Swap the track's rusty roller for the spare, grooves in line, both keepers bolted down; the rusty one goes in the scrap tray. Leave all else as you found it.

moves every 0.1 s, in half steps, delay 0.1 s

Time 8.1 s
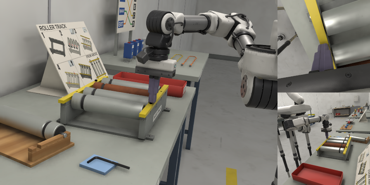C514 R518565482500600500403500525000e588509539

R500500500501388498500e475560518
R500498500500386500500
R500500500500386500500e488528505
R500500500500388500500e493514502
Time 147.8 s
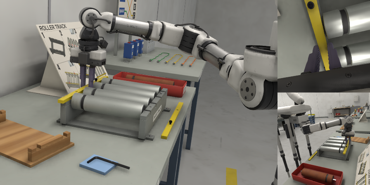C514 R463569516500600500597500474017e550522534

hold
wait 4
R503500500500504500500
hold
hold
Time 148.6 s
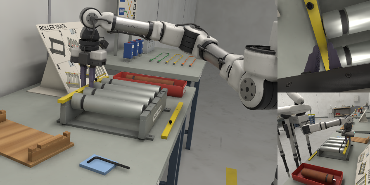C514 R463569516500600500596500474017e551522535

hold
hold
hold
R501500498
R500500500
hold
hold
hold
R500500500500502500500
R497500500500500500500
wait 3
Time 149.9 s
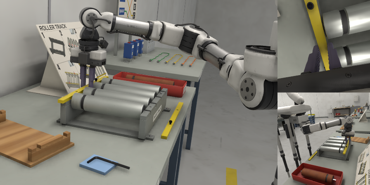C514 R463569516500600500597500474017e550522534

hold
hold
R497502500500500500515
R497502500500500500508
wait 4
R500486500500498500500
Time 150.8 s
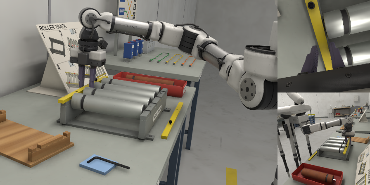C514 R462569516500600500597500474025e550522534

R500466503500494500500
R504460514502470501500
R508474531500432500500
R511490543501406498500
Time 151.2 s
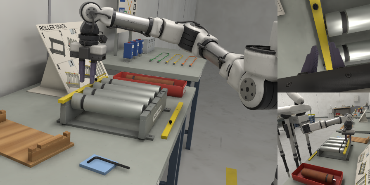C514 R463563518500600500599500483025e550520534

R511498546501396498500
R512500544501396498500
R512500544500396500500e518496507
R511504543500400500500e519490506
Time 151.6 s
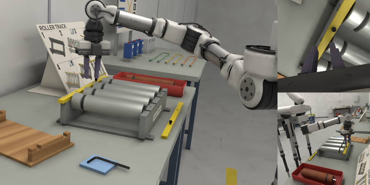C514 R465562527500600500585500553025e553522536

R510510540501408498500e516500506
R507518529501432498500
R503524515501466498500
R502518504500490500500
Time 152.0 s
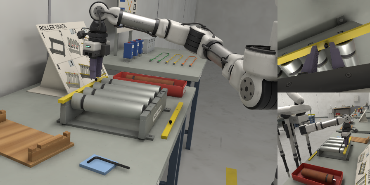C514 R467564535500600500536500593025e556522537

R501508498500498500500
R500502500
hold
hold
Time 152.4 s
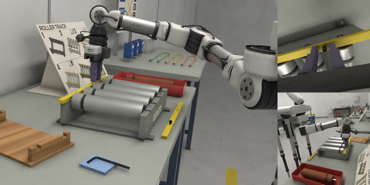C514 R467567536500600500531500595025e557524537

R503500500500500500475
hold
hold
R500502500
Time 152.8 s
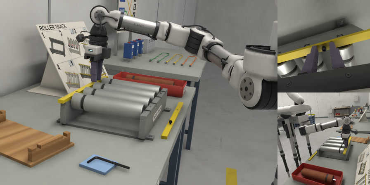C514 R468567536500600500531500595015e557524538

hold
R500502500500508500500
R500502500500546500500
R500502500499588502500
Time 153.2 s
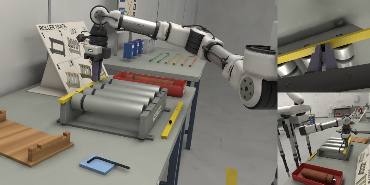C514 R468567536500600501537500593008e557524538

R500502500499610502500
R500502500499614502500
R500502500499614502500
R500502500499612502500
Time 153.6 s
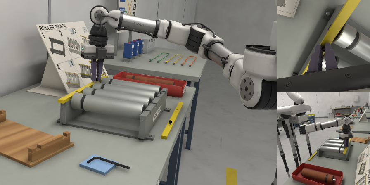C514 R468567536500600500592500538008e557522537

R500502500499612502500
R500502500500614500500
R500502500500614500500
R500502500500614503500
